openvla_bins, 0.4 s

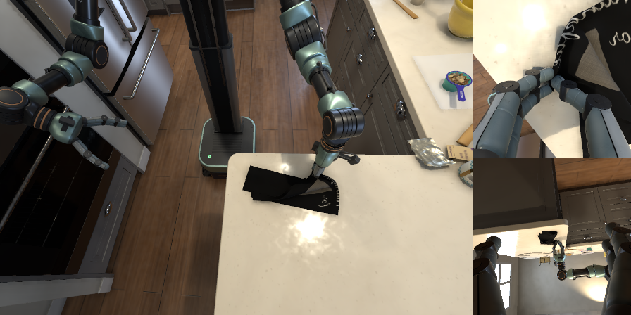R -377 -44 642, 78 35 53, 12 -90 41, 126, tips 0 -75 145, 12 74 147, -12 74 147. L 266 42 695, 8 52 85, -50 76 -41, 0, tips 0 7 147, 12 -6 148, -12 -6 148. Camera 1586, -9 -47 -88

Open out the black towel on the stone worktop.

128 128 128 128 128 128 255 128 128 128 128 128 128 128 128 128 126 131 126 128 128 128 0 128 124 126 128 132 126 128 131 127
